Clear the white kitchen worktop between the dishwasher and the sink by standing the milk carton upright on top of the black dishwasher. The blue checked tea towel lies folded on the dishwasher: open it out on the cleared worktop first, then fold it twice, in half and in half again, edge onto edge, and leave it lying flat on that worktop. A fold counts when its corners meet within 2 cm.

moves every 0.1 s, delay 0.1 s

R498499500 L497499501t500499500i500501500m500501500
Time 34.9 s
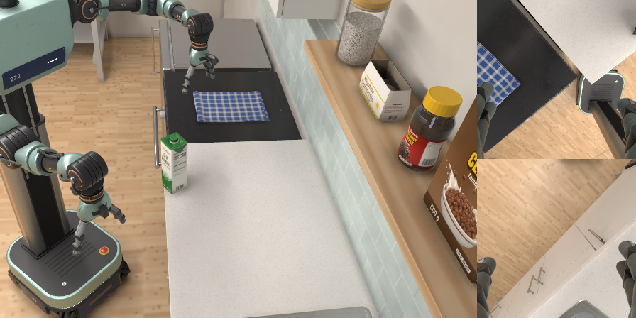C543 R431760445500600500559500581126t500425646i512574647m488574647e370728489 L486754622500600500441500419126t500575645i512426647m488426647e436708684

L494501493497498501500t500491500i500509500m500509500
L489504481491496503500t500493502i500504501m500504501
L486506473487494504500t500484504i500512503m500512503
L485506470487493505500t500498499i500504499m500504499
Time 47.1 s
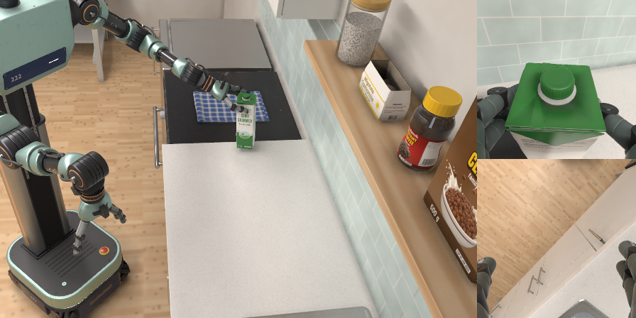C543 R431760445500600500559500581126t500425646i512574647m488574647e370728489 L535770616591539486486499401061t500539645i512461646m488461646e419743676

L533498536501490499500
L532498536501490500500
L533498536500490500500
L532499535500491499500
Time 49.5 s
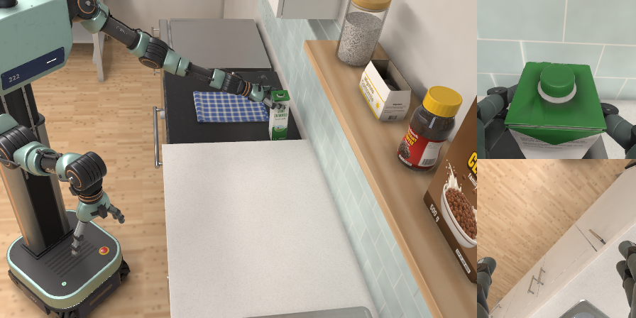C543 R430760444500600500559500581126t500425646i512574647m488574647e370728489 L570789650592537512513500401061t500539645i512461646m488461646e441742647

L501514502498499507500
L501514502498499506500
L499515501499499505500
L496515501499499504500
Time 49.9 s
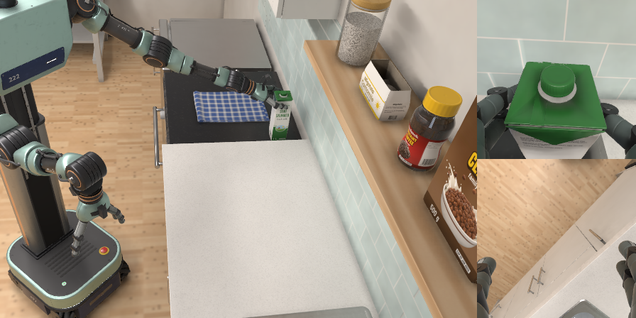C543 R430760444500600500559500581126t500425646i512574647m488574647e370728489 L573789650590542512513500401061t500539645i512461646m488461646e446738643

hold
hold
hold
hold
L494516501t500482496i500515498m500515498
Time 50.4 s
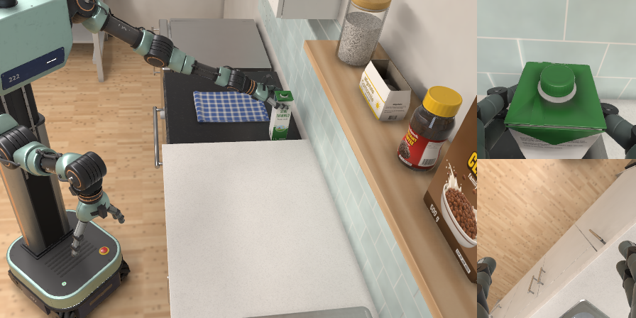C543 R430760444500600500559500581126t500425646i512574647m488574647e370728489 L574790650589543512513500401061t500539645i512461646m488461646e447737642

Lt500501500i500501500m500501500
Lt500501500i500499500m500499500
Lt500502500i500497500m500497500
Lt500502500i500496500m500496500
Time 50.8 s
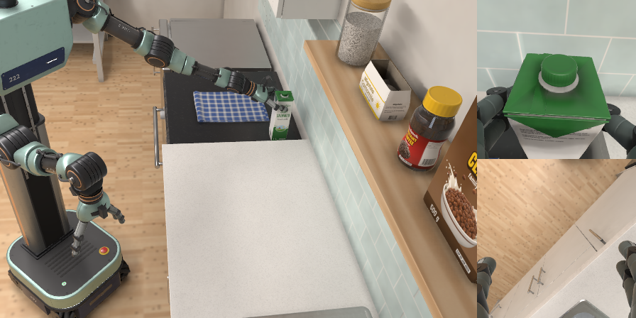C543 R431760444500600500559500581126t500425646i512574647m488574647e370728489 L573793651589544513514500401065t500541645i512460646m488459647e447737641

Lt500508500i500492500m500492500
Lt500515500i500488500m500488500
Lt500513500
Lt500507500m500494500
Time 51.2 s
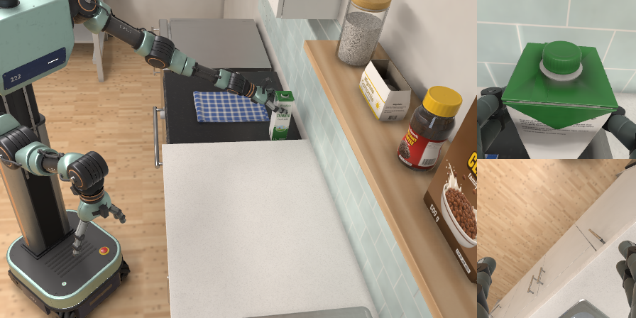C543 R431760445500600500559500581126t500425646i512574647m488574647e370728489 L573794651588545513514500401080t500549645i512452647m488452647e447737641

Lt500501500
hold
hold
hold
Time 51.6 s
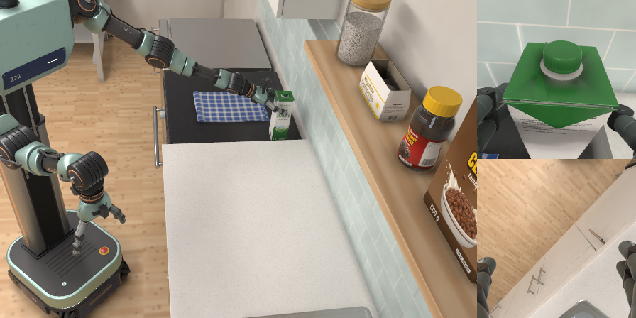C543 R431760445500600500559500581126t500425646i512574647m488574647e370728489 L573794651588545513514500401092t500555645i512446646m488446647e447737641

hold
hold
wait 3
L497496499
L496496499
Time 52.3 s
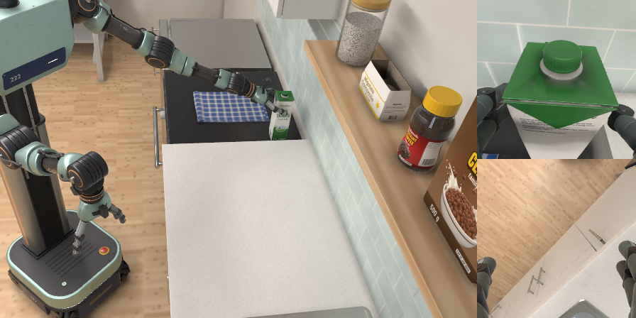C543 R431760445500600500559500581126t500425646i512574647m488574647e370728489 L573794651588545513514500401092t500555645i512446646m488446647e447737641

hold
hold
hold
L494497500
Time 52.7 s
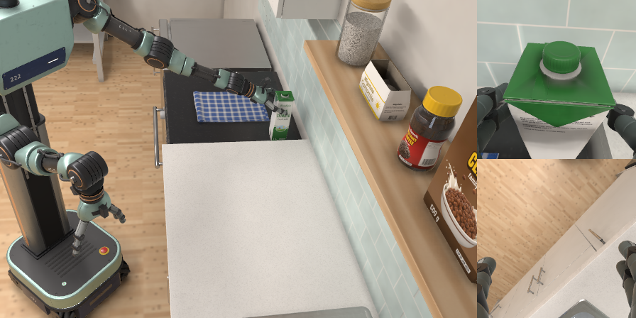C543 R431760445500600500559500581126t500425646i512574647m488574647e370728489 L572794651588545513514500401092t500555645i512446646m488446647e446738642

L488496499
L480495498
L473494497500500500500t500494500i500505500m500504500
L468495498501501501500t500486500i500512500m500512500
